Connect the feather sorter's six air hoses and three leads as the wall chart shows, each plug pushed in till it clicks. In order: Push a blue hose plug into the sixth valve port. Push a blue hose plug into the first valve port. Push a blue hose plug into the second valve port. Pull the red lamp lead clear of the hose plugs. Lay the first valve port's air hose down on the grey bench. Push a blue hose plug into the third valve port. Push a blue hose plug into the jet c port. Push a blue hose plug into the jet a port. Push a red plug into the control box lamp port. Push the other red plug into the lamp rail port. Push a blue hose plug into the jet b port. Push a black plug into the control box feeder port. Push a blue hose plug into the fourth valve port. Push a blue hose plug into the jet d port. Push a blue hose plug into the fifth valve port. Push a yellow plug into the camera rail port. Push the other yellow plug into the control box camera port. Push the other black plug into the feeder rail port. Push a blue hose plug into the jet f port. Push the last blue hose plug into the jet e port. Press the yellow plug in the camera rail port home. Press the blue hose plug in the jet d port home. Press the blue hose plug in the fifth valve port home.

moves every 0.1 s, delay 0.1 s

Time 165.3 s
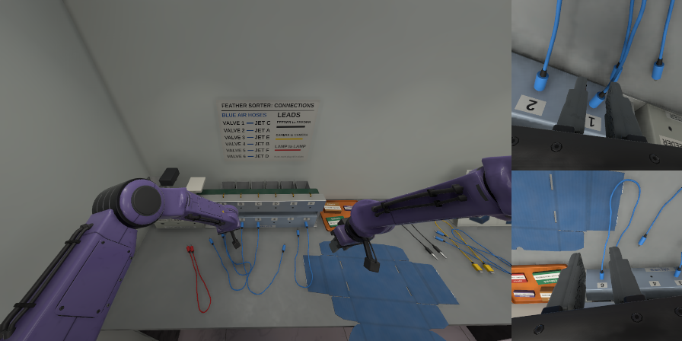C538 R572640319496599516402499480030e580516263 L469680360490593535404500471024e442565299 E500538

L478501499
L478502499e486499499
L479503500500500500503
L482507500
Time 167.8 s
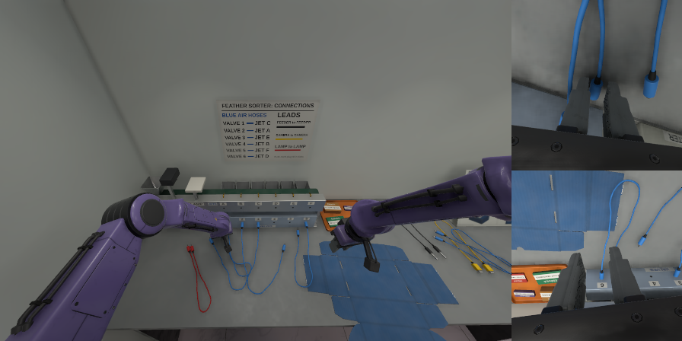C538 R572640319496599516402500480030e580516264 L460694363490593535404500472020e439577301 E500538

L501505505
hold
hold
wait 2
L499501501
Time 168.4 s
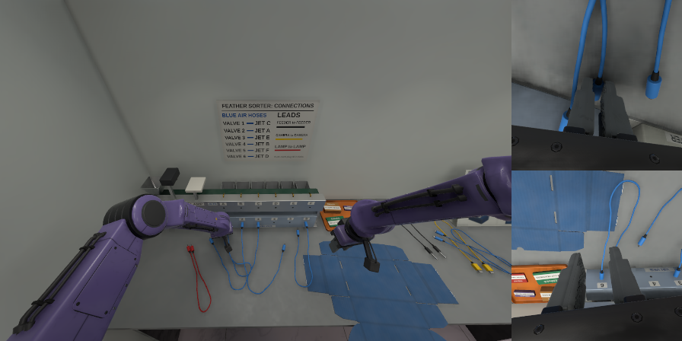C538 R572640319496599516402500480030e580516264 L461694364490593535404501472012e439578301 E500538

L498497499500500501500
L497490495500502501500
L495486492500503501500e493481498
L498476490500504500500
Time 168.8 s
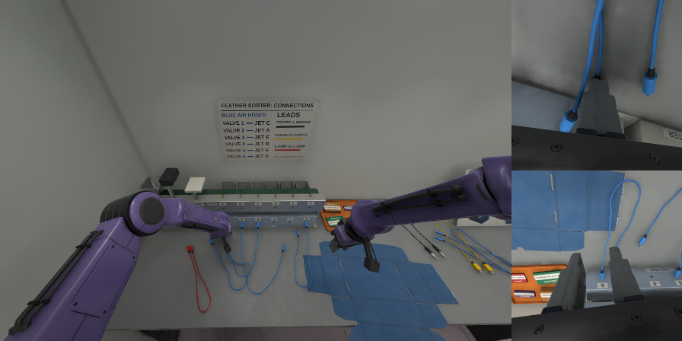C538 R572640319496599516402499480030e580516263 L460692361490593535404500473000e439575300 E500538

L502471487500505500500
L506469486500507500500
L509470486500508500500
L510472488499509500500
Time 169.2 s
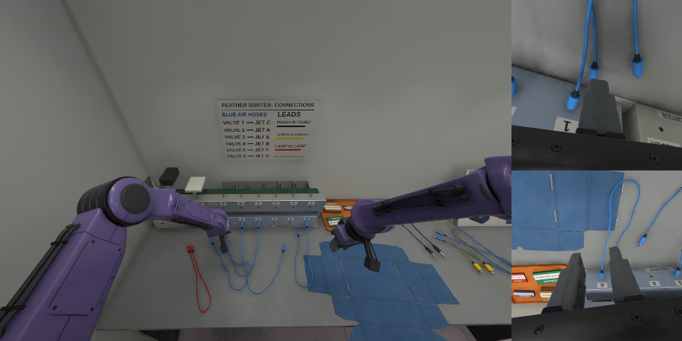C538 R572639319496599516402499480030e580516263 L461681357493593536402500480000e437564299 E500538

L510472489499509500500e492475492
L512472491499508500500
L515472493500506500500
L519474496500505500500
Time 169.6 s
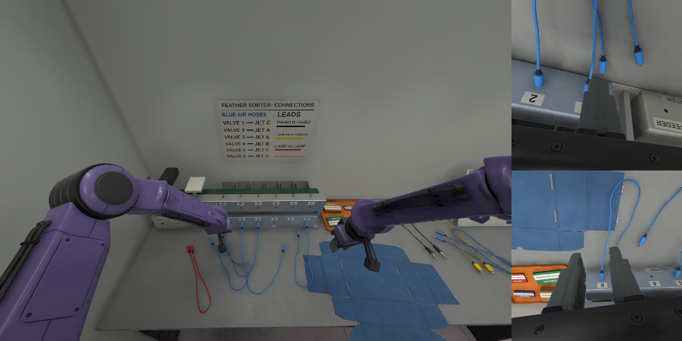C538 R572639319496599516402499480030e580516262 L465671353497593536400500491000e434554295 E500538

L523477498500504500500
L526480501500504500500e504493497
L527483501500503500500
L528485503500503500500
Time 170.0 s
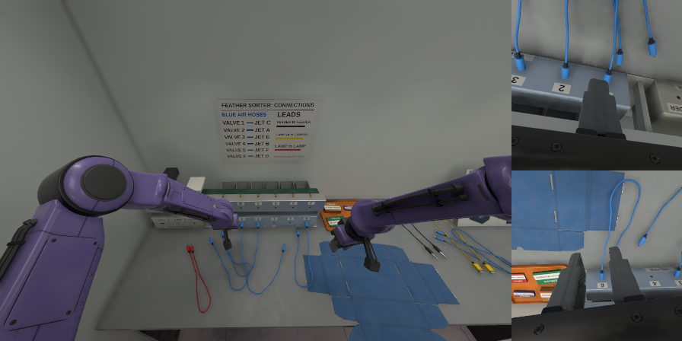C538 R572639319496599516402499480030e580516263 L473662353498593537400500496000e436549293 E500538

L528486504
L529488505
L530491505500501500500e513505502
L531494506
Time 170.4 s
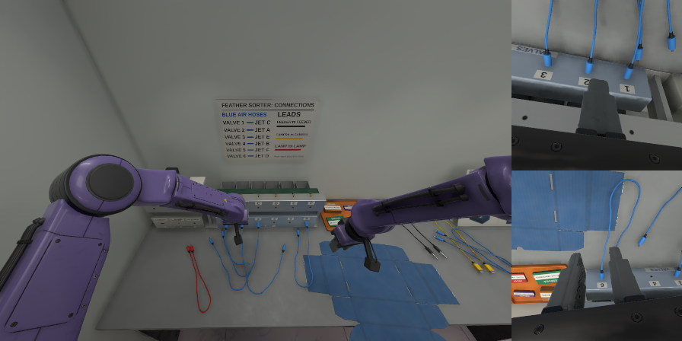C538 R572639319496599516402500480030e580516263 L484657354499593537400500498000e440548293 E500538

L531496508
L531496509
L531496510
L530497511
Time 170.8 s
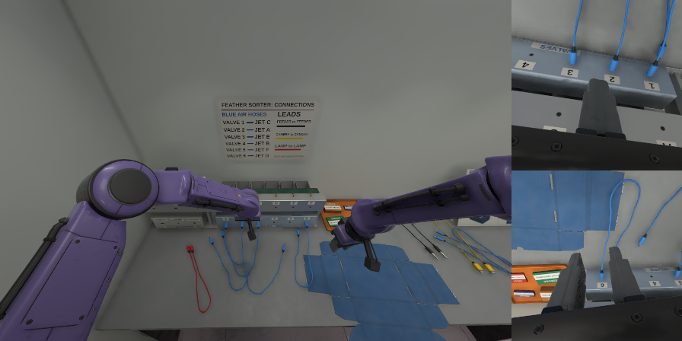C538 R572639319496599516402500480030e580516262 L495656357499593536400500499000e446551294 E500538

L528498513e515518505
L520500516
L512500518
L504501517
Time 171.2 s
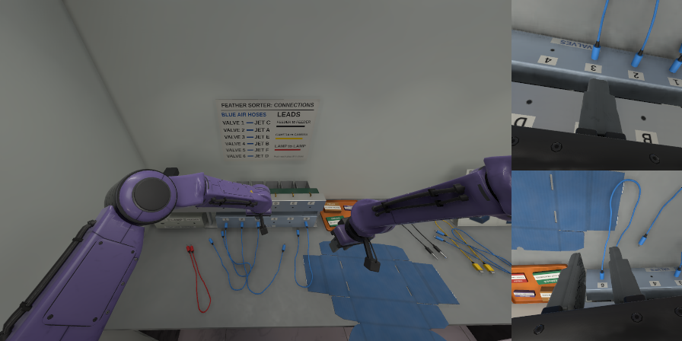C538 R572639319496599516402499480030e580516263 L504655363499593536400500499000e452557296 E500538

L501500513
L499500507
hold
hold
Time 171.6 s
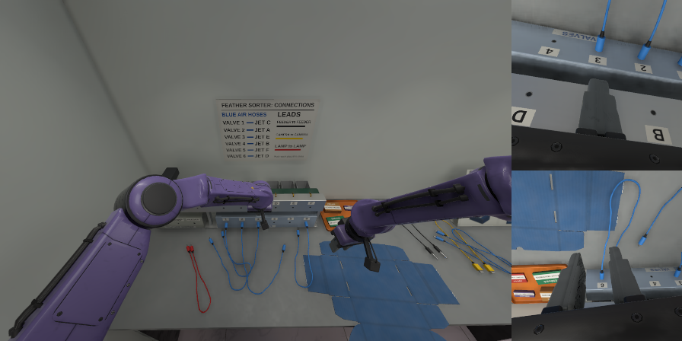C538 R572639319496599516402499480030e580516262 L505655367499593536400500499000e453561297 E500538

L499499500
L499498500
L499497501
hold
hold
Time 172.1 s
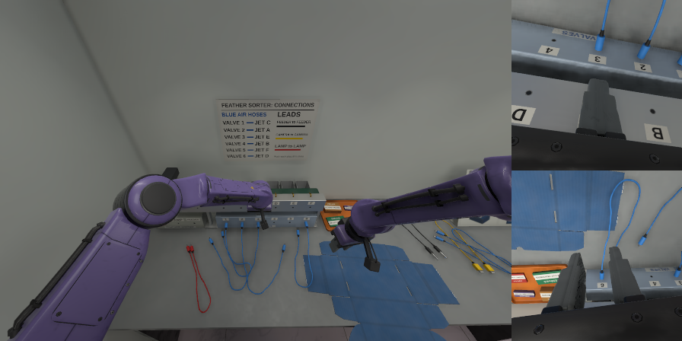C538 R572639319496599516402499480030e580516262 L505655367499593537400500499000e453561297 E500538

hold
hold
L500499500
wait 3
L500499501
L500499502
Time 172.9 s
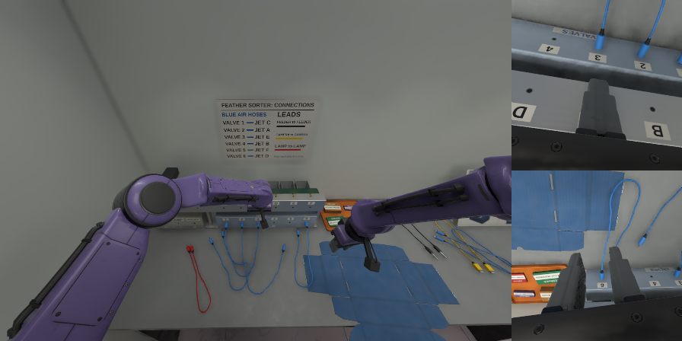C538 R572639319496599516402499480030e580516263 L505654367499593537400500499000e453561297 E500538

hold
L499500502
L499500503
L499500503
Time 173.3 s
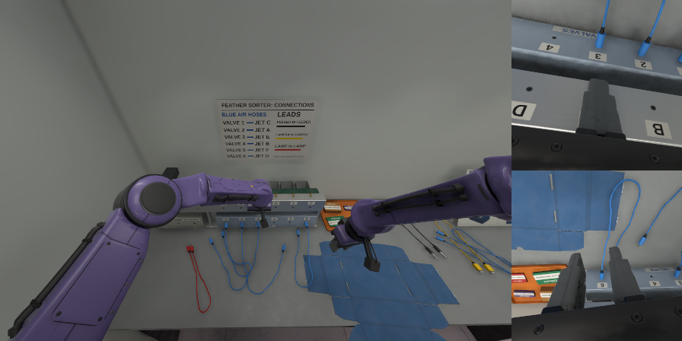C538 R572639319496599516402499480030e580516263 L505654368499593537400500499000e453561297 E500538

L500500503
L501500502
hold
hold
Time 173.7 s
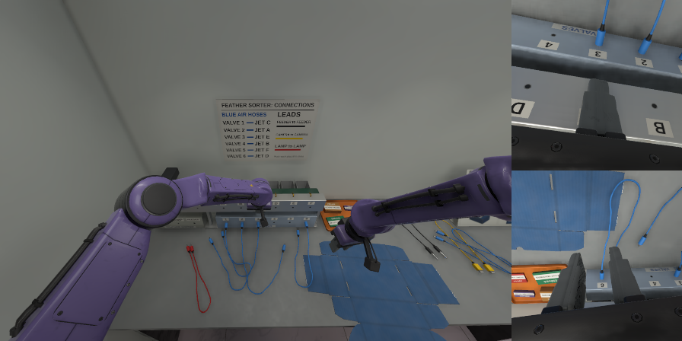C538 R572639319496599516402499480030e580516263 L504654369499593537400500499000e453562297 E500538

hold
L499500501
L499500502
L499500503
L500499503
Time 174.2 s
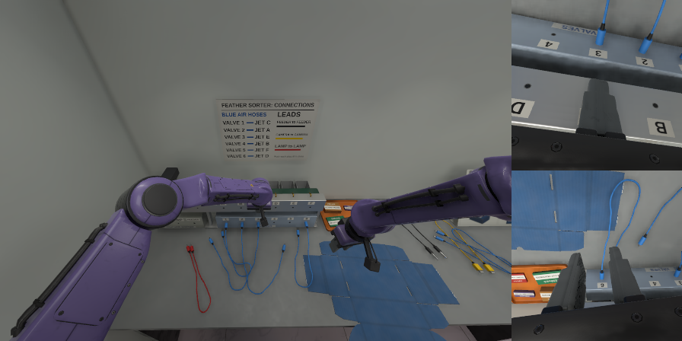C538 R572639319496599516402499480030e580516263 L504654370499593537400500499000e453562297 E500538

L500499503
L500500503
L499501503
L499501504
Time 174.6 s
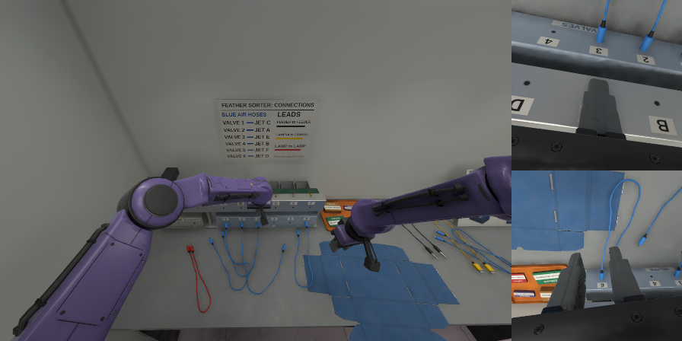C538 R572639319496599516402499480030e580516263 L504654371500593537400500499000e453563298 E500538

hold
hold
hold
L499501502
L499500500
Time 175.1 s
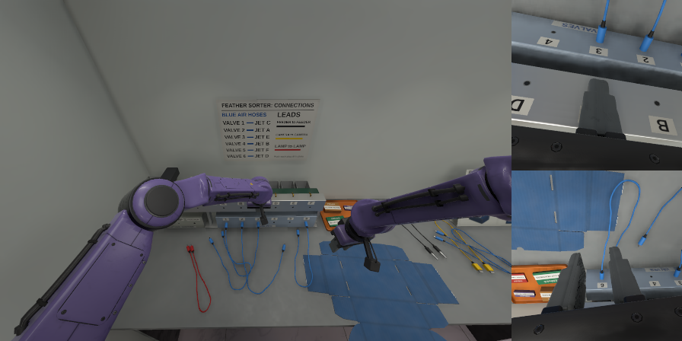C538 R572639319496599516402499480030e580516263 L504654371500593536400500499000e453564298 E500538

L499501498
L500501496
L500500494
L500499494
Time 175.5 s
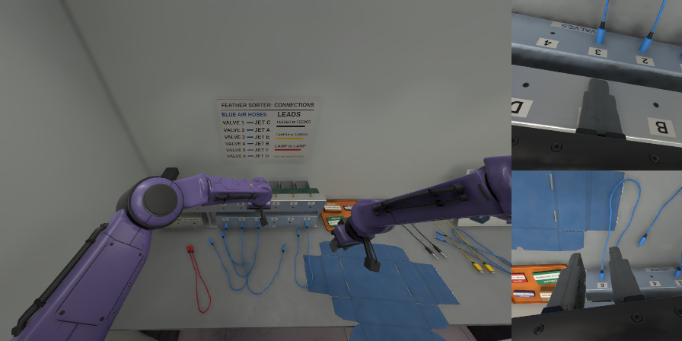C538 R572639319496599516402499480030e580516262 L504655370499593537400500499000e453563297 E500538

L500499496
hold
hold
hold
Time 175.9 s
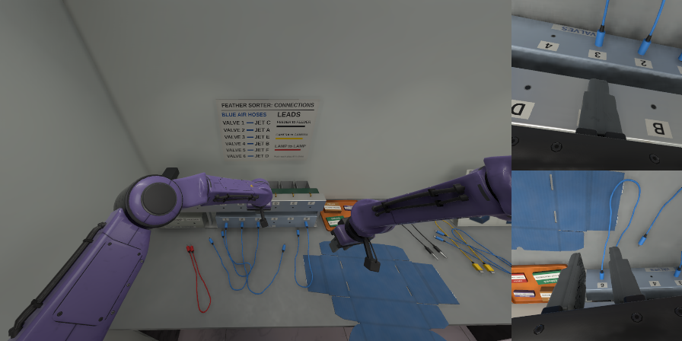C538 R572639319496599516402499480030e580516263 L504654369499593537400500499000e453561297 E500538

L498501494500502500514
L496502486499505500500
L493503477499509500500e484486498
L491504471499512500500
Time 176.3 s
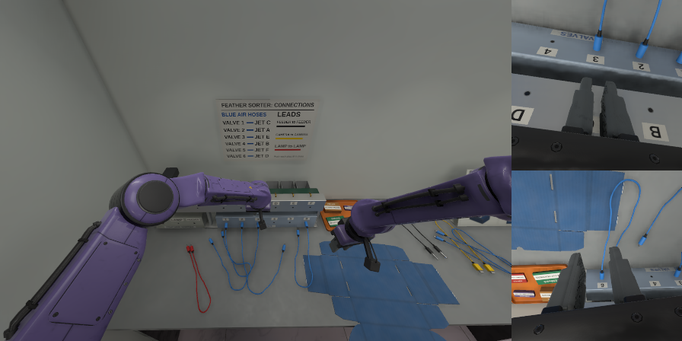C538 R572639319496599516402499480030e580516262 L503655366501593536400500503014e452560297 E500538

L488507469500515500500
L486508471500517500500e476487497
L485508475500518500500
L485508478499518500500
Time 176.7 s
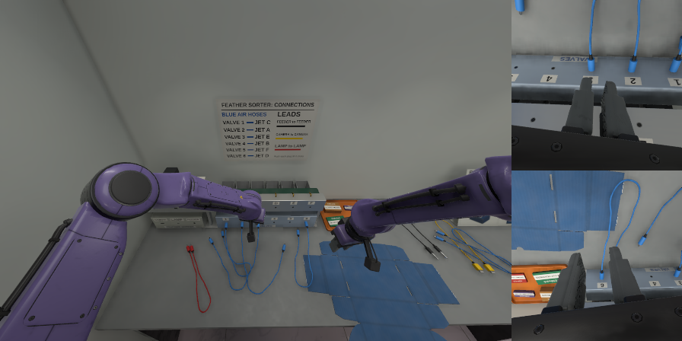C538 R572639319496599516402499480030e580516262 L499657355508593536402500522014e445554296 E500538

L485508479499519500500
L485508480499519500500
L485508481500519500500
L485509482500519500500e472504498
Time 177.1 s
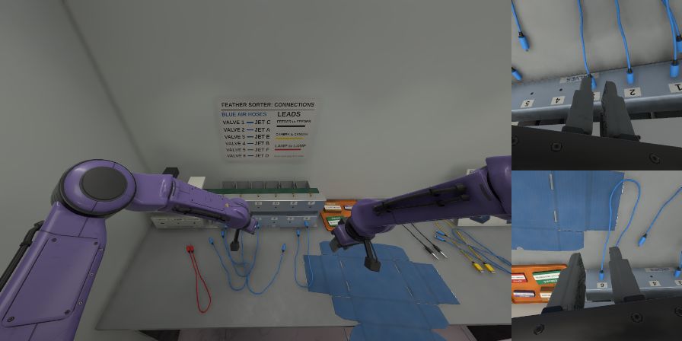C538 R572639319496599516402499480030e580516262 L494660347516593532410500544014e435552295 E500538

L486509483500519500500
L487509485500519500500
L488509486500519500500
L489509487500519500500
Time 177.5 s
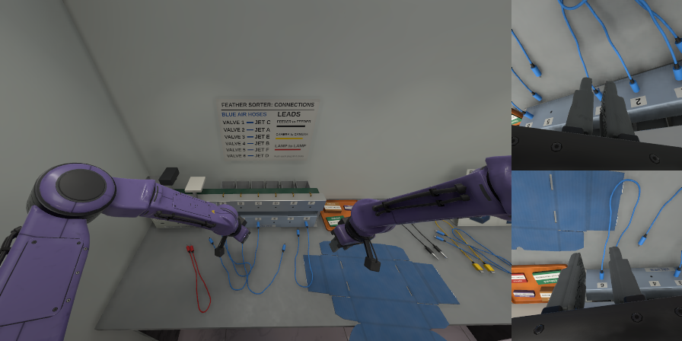C538 R572639319496599516402499480030e580516262 L489663341523593528424500565014e426553294 E500538

L491509487499518500500
L493510488500518500500
L495512489500519500500e481518499
L497513490500519500500
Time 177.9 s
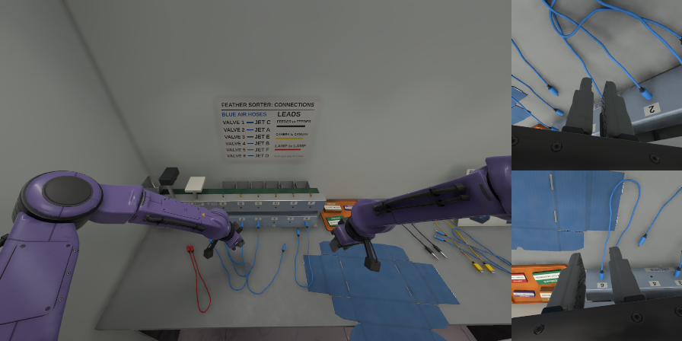C538 R572639319496599516402499480030e580516262 L486666336529593522441500581014e418557293 E500538

L499514491500519500500
L500515491500519500500
L500517492500519500500
L499518492500519500500
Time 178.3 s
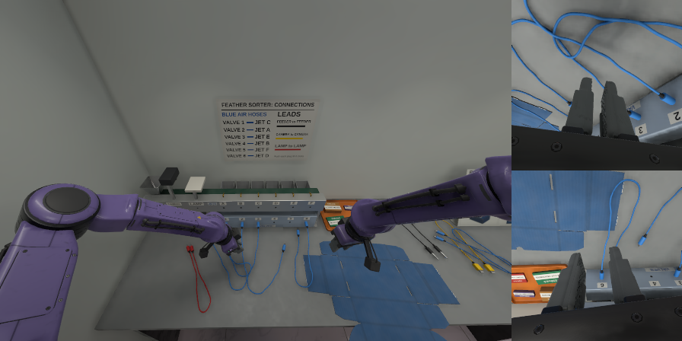C538 R572639319496599516402499480030e580516262 L486672333533593514462500593014e413565293 E500538

L499520493500519500500
L499520494500518500500
L500519495500516500500
L500516496500514500500
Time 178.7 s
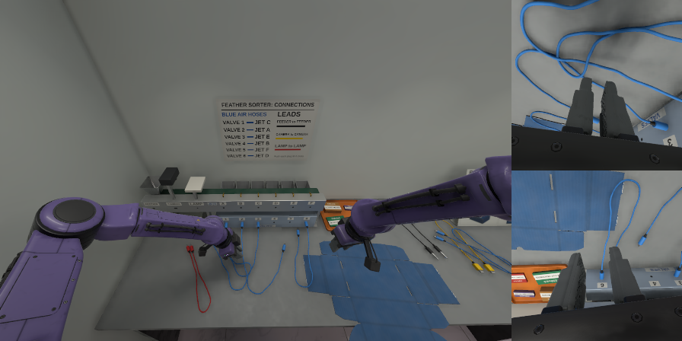C538 R572639319496599516402499480030e580516262 L485679330536593505485500599014e410574293 E500538

L500512496500511500500
L500508497500508500500
L500505498
L500502500500502500500
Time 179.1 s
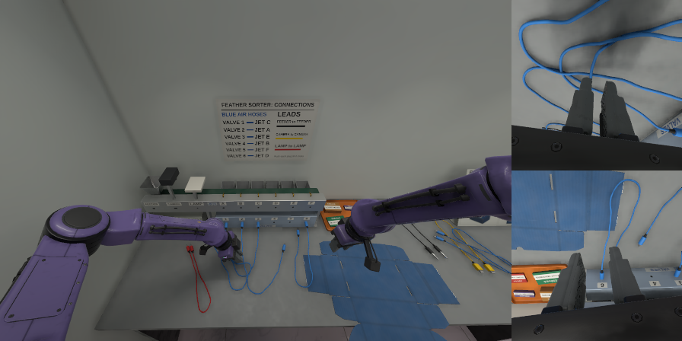C538 R572639319496599516402499480030e580516262 L485683329536593500498500600014e410580293 E500538

hold
hold
hold
L500502499e498504499
L499504497
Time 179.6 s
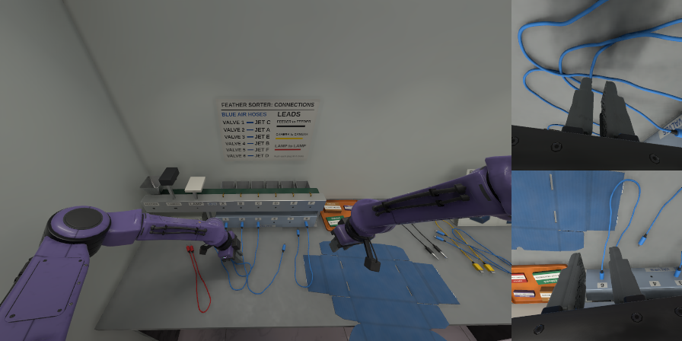C538 R572639319496599516402499480030e580516262 L485684329536593500499500600014e410581293 E500538

L499507496
L499509496
L499512496
L499513496
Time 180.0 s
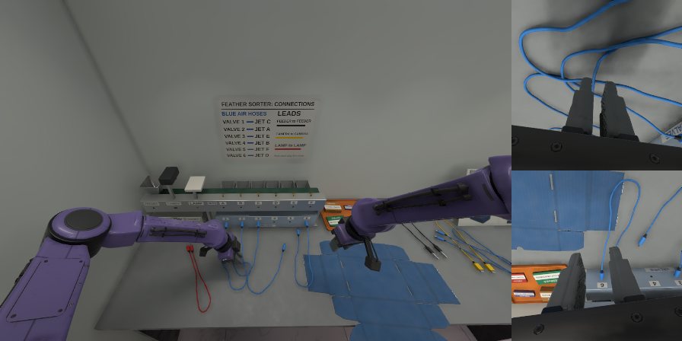C538 R572638319496599516402499480030e580516262 L485686328536593500499500600014e410582293 E500538

L500513498
L500513499
L500513500
L500511500
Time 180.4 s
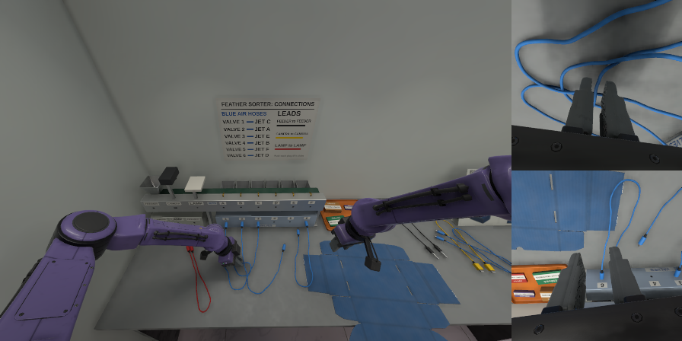C538 R572638319496599516402499480030e580516262 L485691327536593500499500600014e411584293 E500538

L500508500
L499506500
hold
hold
